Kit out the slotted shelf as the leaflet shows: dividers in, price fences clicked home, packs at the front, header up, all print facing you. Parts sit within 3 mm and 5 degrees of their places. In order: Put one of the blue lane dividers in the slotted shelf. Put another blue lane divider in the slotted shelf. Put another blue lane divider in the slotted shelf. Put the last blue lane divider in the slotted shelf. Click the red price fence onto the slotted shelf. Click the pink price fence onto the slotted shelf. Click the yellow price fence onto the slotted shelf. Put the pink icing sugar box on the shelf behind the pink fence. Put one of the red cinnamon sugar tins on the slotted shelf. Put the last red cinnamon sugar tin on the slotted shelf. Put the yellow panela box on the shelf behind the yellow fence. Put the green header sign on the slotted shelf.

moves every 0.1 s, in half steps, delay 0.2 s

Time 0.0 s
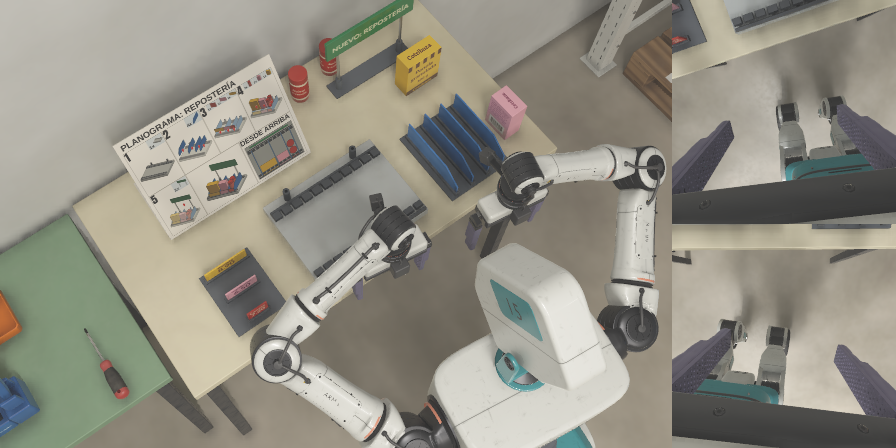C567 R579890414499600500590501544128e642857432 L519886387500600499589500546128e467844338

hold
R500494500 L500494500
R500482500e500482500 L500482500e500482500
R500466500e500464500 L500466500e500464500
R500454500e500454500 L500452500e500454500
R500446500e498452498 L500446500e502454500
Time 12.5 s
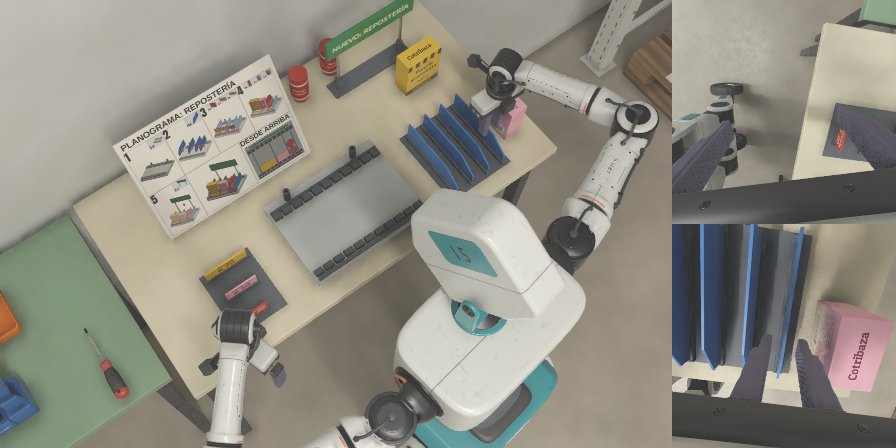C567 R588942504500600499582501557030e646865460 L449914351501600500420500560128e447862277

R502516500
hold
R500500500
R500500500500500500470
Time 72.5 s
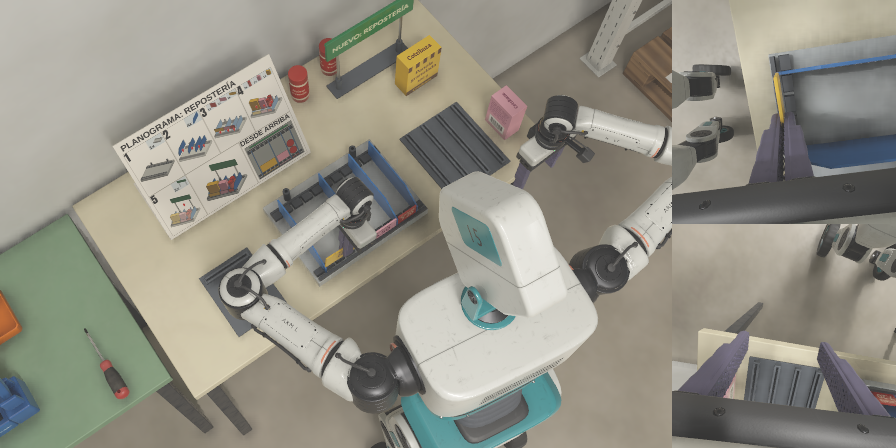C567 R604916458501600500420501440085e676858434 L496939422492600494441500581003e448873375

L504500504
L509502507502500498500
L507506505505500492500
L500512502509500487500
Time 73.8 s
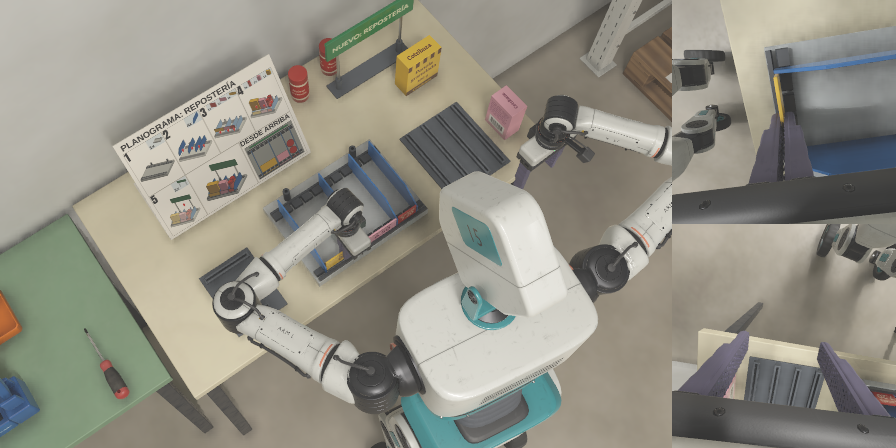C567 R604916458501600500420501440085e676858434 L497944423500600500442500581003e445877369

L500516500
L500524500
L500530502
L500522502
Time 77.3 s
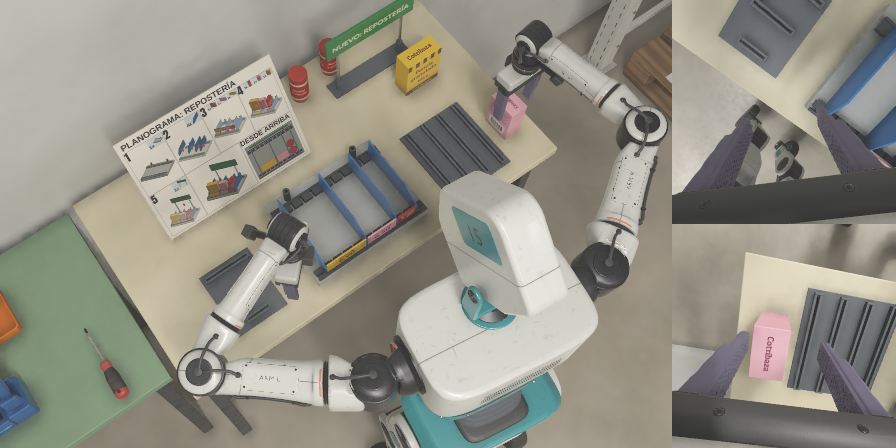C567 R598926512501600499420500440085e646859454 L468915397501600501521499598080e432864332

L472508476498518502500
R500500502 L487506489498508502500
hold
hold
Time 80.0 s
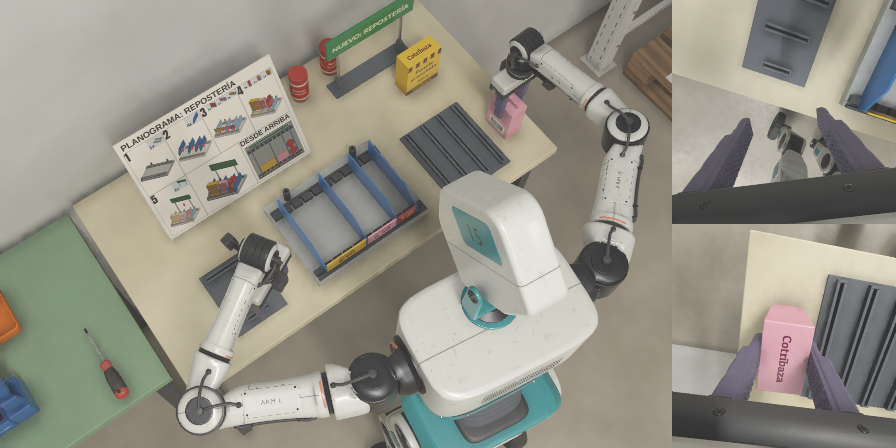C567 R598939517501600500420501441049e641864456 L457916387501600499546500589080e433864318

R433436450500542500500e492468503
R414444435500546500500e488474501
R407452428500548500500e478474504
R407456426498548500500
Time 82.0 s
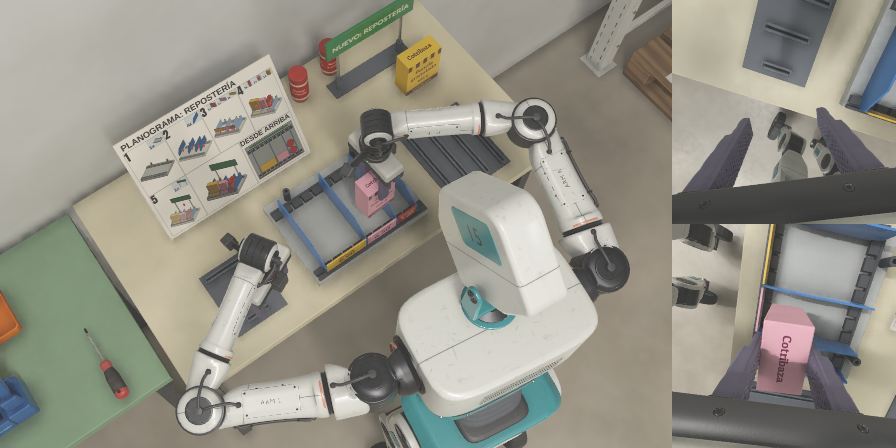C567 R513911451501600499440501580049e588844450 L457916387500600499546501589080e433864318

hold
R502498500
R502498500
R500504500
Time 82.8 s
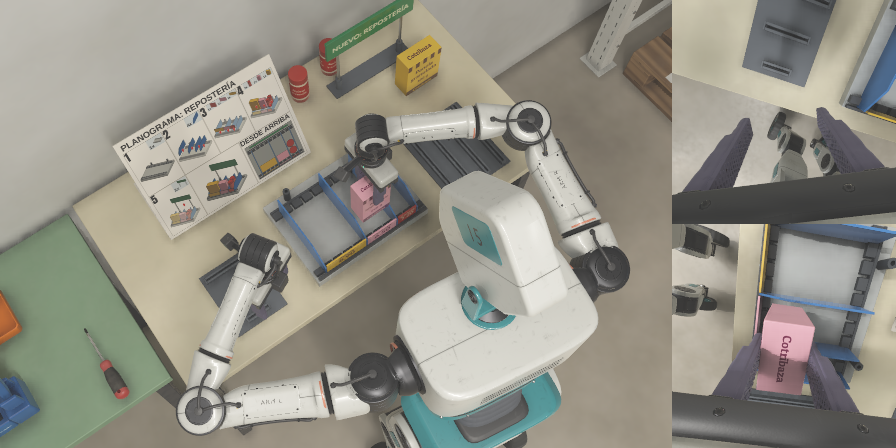C567 R511914450500600499443501582049e587845450 L457916387501600499546500589080e433864318

R504554496
R504540496
R502526496
R502514498
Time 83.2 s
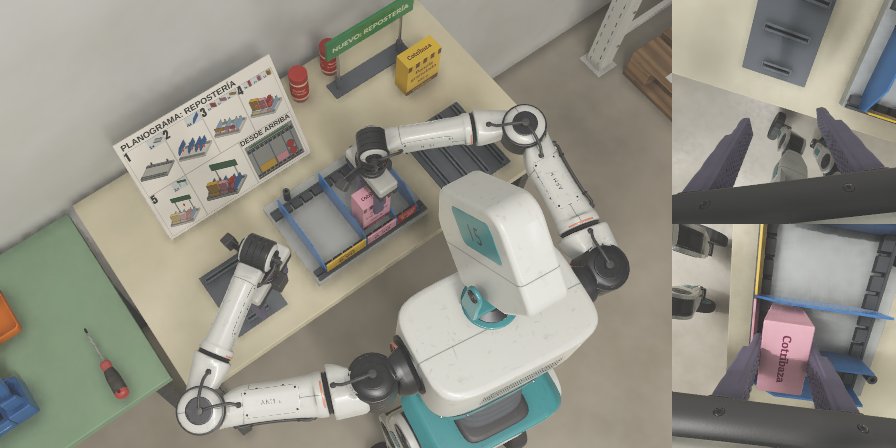C567 R512927449500600499443501582049e587851452 L457916387501600499546500589080e433864318

hold
hold
hold
R500498498
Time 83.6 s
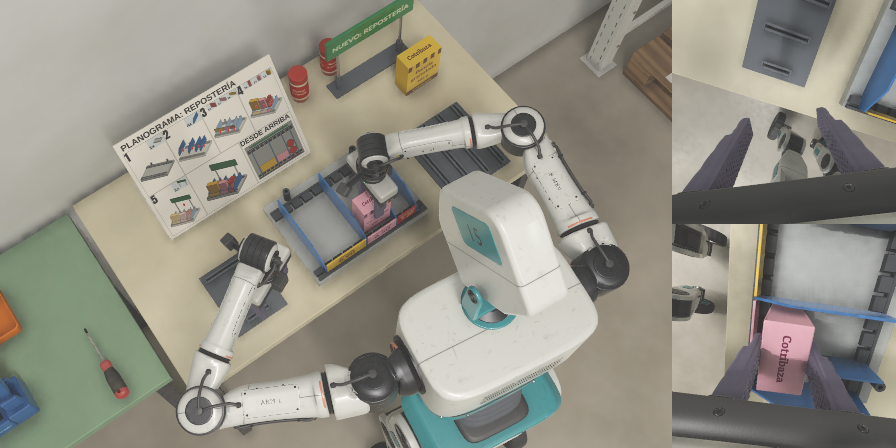C567 R512931449500600499443501582049e587853452 L457916387501600499546500589080e433864318

R500502496502498500500
R500506498
R500508500
hold
hold
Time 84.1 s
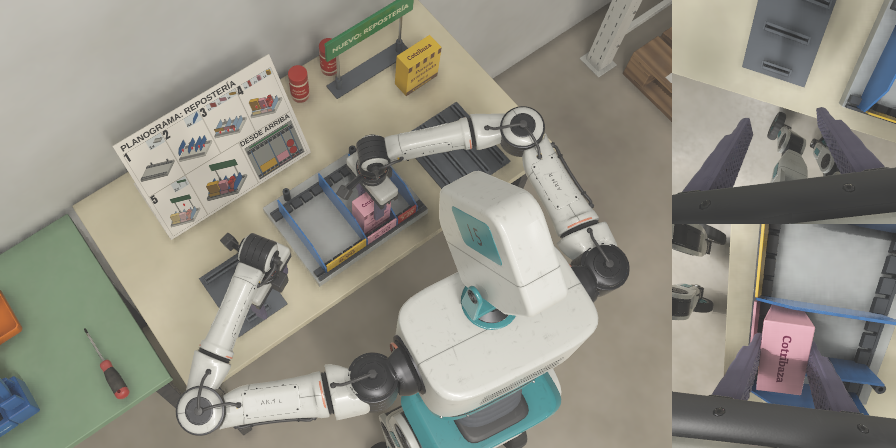C567 R512932448500600499442501582049e586853452 L457916387501600499546500589080e433864318

hold
R500500498500500500517
hold
hold
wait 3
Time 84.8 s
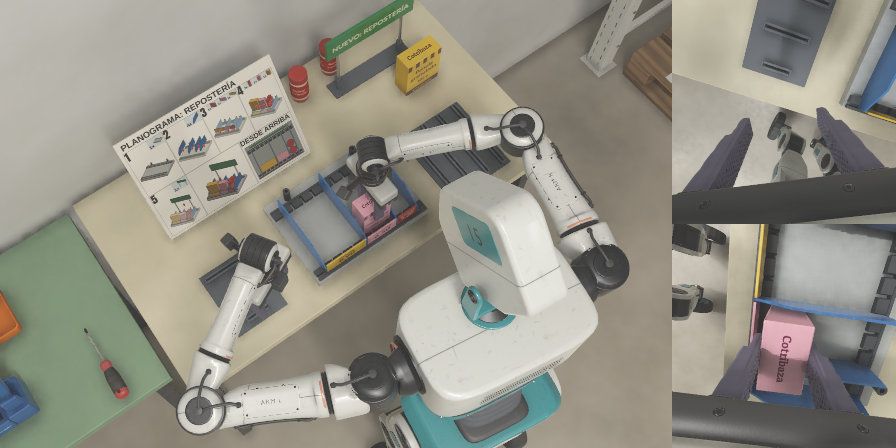C567 R512933448500600499442501582049e586854452 L457916387501600499546500589080e433864318

R500494502
R500482502
R500462500 L500500498
R500444500
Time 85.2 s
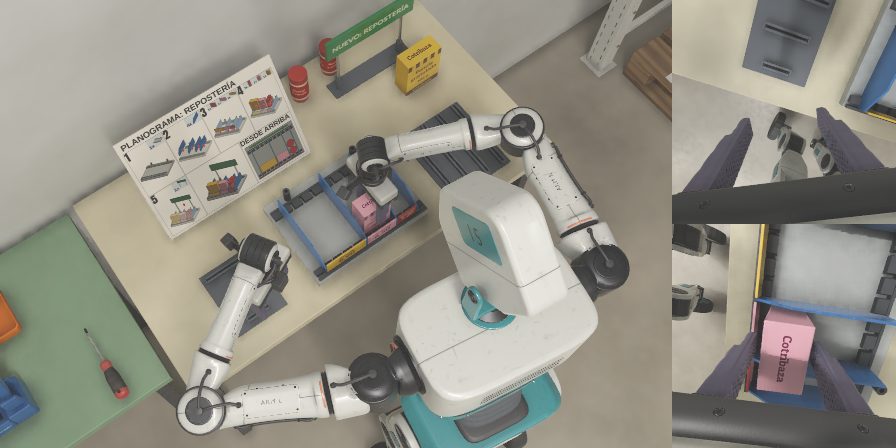C567 R512932448500600499442501582066e586854452 L457916387501600499546500589080e433864318

R508444503500492500500
R521456508500476500500
R548474518500458500514
R577484531500442500500
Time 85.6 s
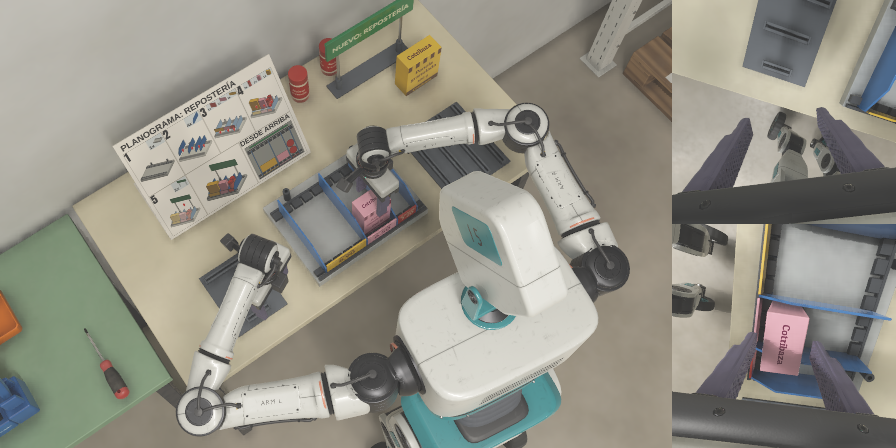C567 R512922449500600500440500580066e588849452 L457916387501600499546500589080e433864317

R600492537500432500500
R614496538500428498500
R619498534500426498500
R621498528500424498500
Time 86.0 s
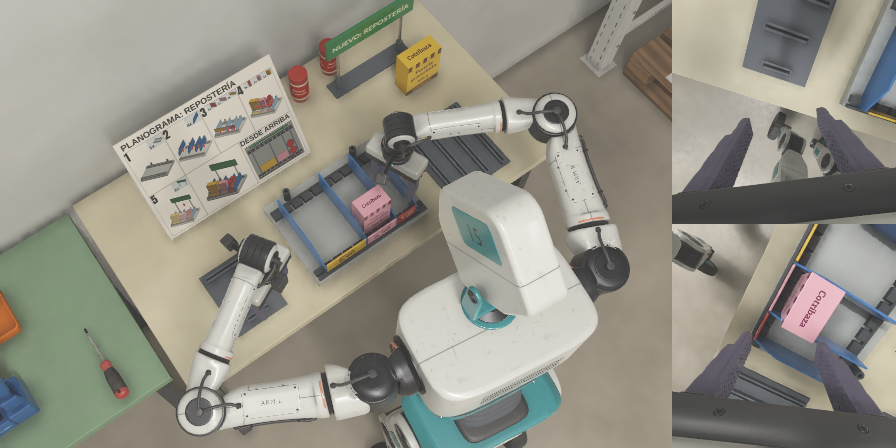C567 R527917454500600500413500550080e604847456 L457916387501600499546500589080e433864317

R622496519500424498500
R622494515500426498500
R619494510500426498500
R619496502498424498500
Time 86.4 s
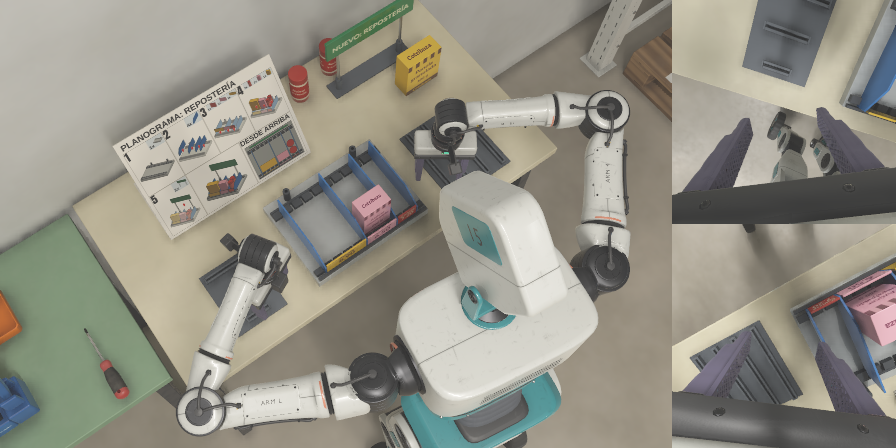C567 R553917460500600501400500496080e630850457 L457916387501600499546500589080e433864317

R620498498498424498500e608512452
R622500493500426498500
R612498492500432498500
R598498493500440498500
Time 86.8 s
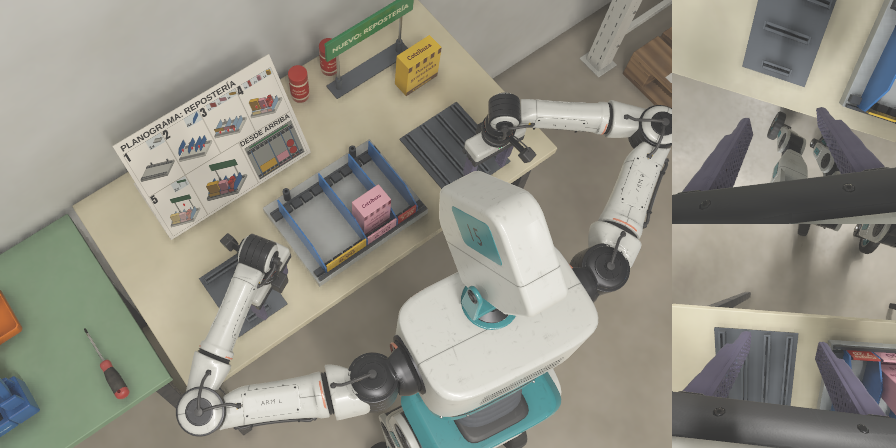C567 R579916461500600500418500443080e655853449 L457916387501600499546500589080e433864317

R576500493500454498500
R552500493500468496500
R530500497500482496500
hold
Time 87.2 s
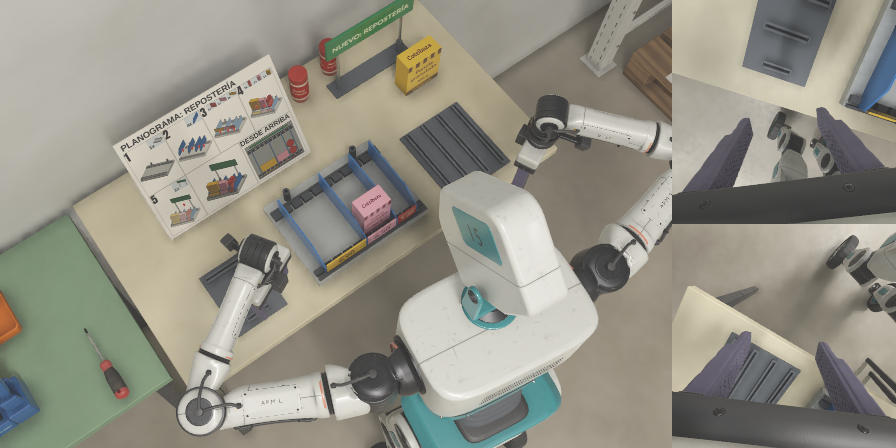C567 R601916458499600501451500413080e673858436 L457916387501600499546500589080e433864317

hold
R500500500
hold
B503500496
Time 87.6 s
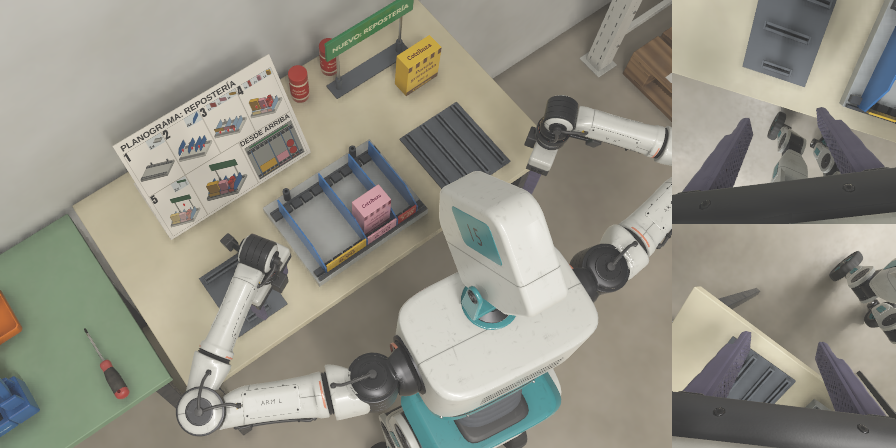C567 R604916458501600501458501409080e676858434 L457916387501600499546500589080e433864317

B510500486
B520499470
R500502504 B531499455
R502502504 L501500506 B539498443
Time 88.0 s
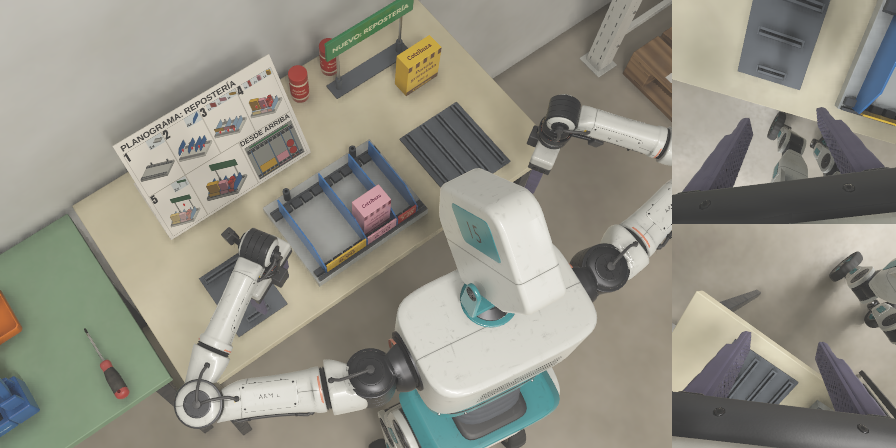C567 R607915459501600501455501411080e676858434 L457915392500600500549500587080e432864321

B544498435
B547497430
R502500500 B548497430
L502500502 B545497434
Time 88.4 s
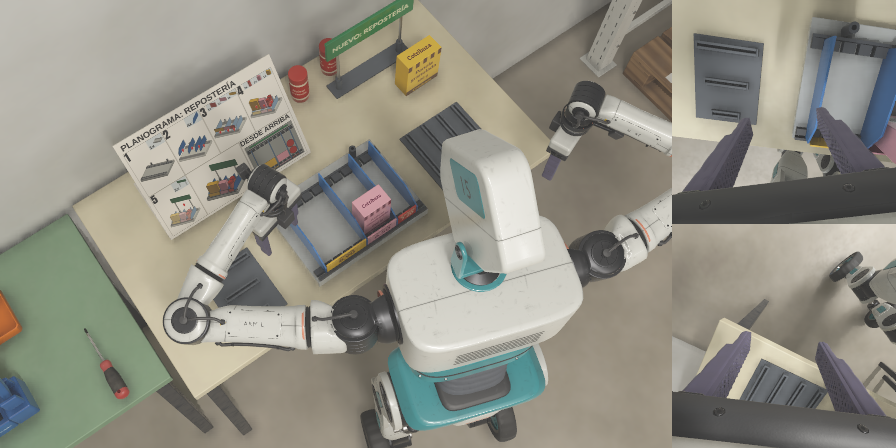C567 R620915467501600501440501420080e684858429 L461916428500600499564500577080e424864359

B540498441
B533498451
L498500496 B523499464
R498500498 B513499480
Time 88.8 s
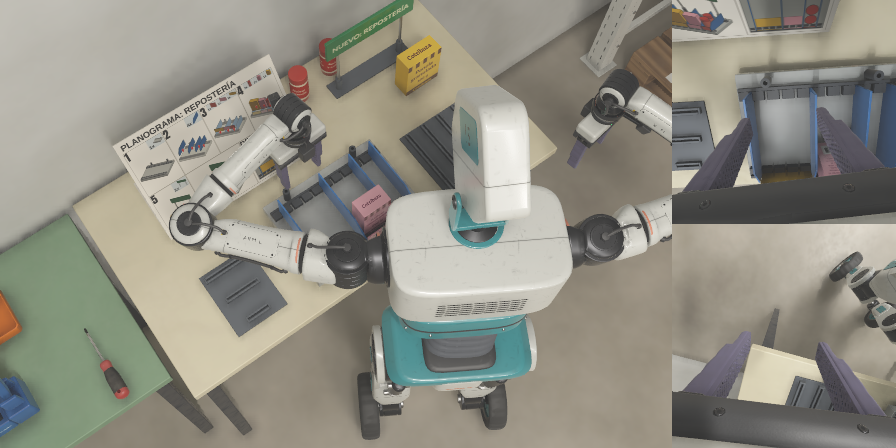C567 R637916473501600500426501433080e692858423 L473916466500600499577501563080e423864407

hold
R496498498 L498498496
hold
hold
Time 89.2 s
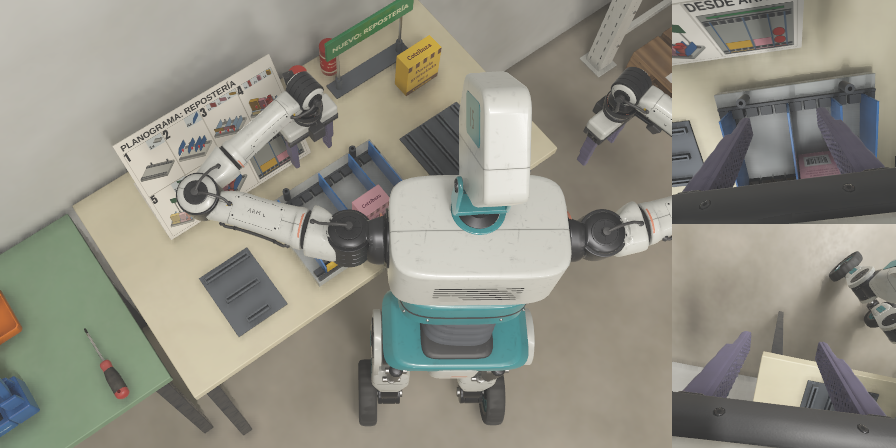C567 R641916474501600500422501437080e695858421 L477916475500600499580501559080e426864423

hold
hold
hold
L503496512
L504490528
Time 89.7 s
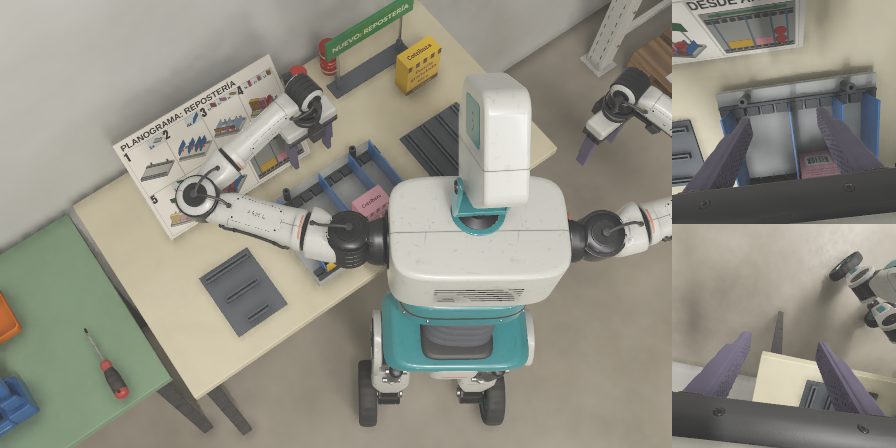C567 R641916474501600500423501437080e694858421 L477915474500600499580500559080e425864422

L509480551
L510474573
L512470591
L509466598
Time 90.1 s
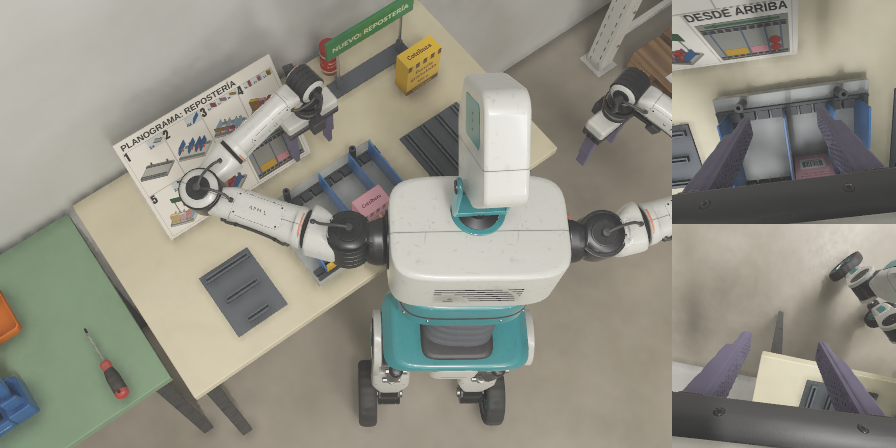C567 R641915474501600500423501437080e694858421 L478913480500600499580500559080e427864428

L507466600e546474570
L501468602e548462562
L493466601e549462556
L486466598e551460550
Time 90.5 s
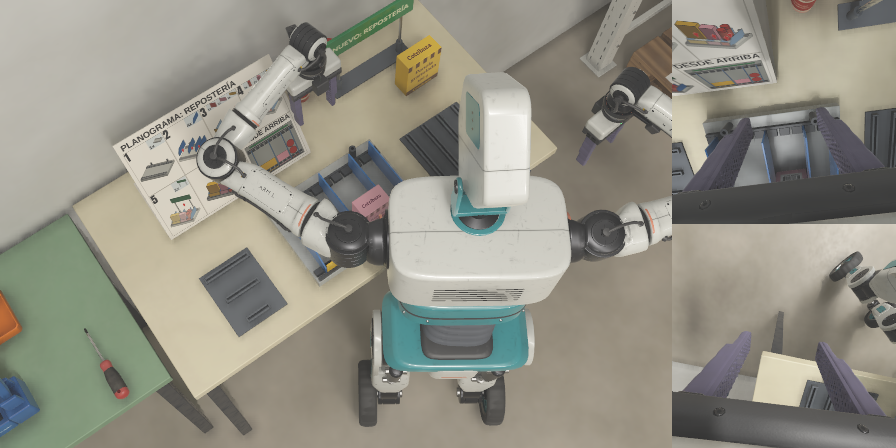C567 R641916474501600500423501437080e694858421 L480906501501600498580501559080e436861444

L474466597
L464470595
L458488590
L457512582
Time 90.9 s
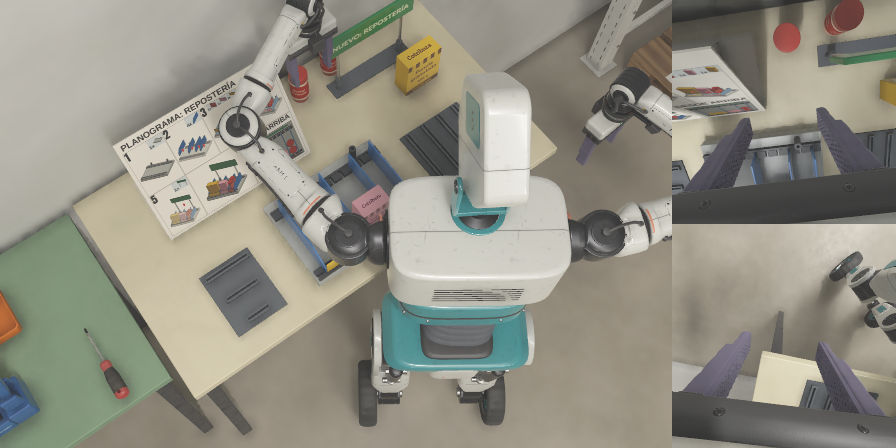C567 R641915474501600500423501437080e694858421 L477899522501600498580501559080e448853457

L463550563504502502500
L472582547
L481594530
L489588517
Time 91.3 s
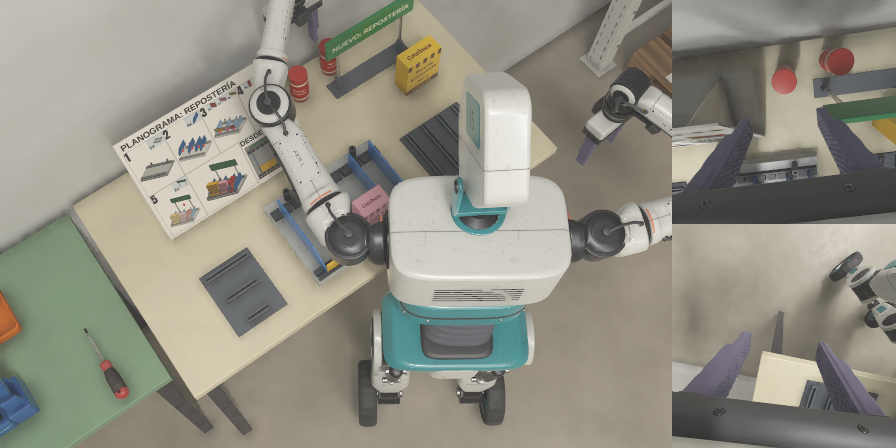C567 R641916474501600500423501437080e694858421 L469901539501600498581500559080e463851466

L495566508
L498540504
L498518502
hold
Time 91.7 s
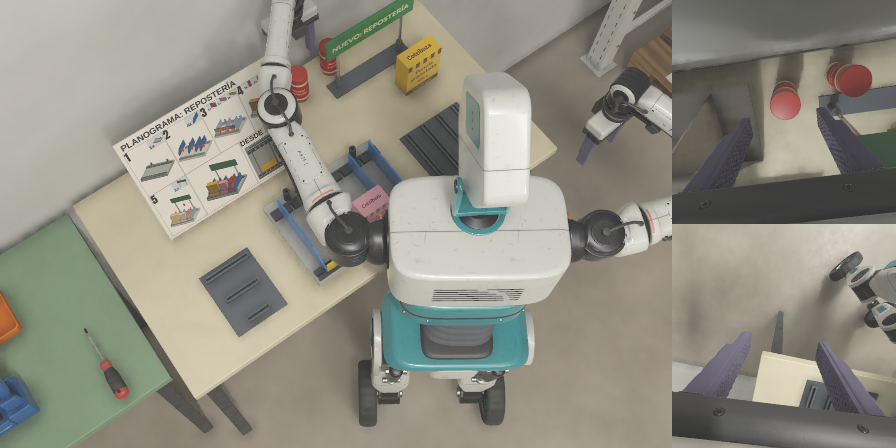C567 R641915474501600500423501437080e694858421 L466919543500600499581500559080e464859468

L500502500
hold
L500502500
L502512502
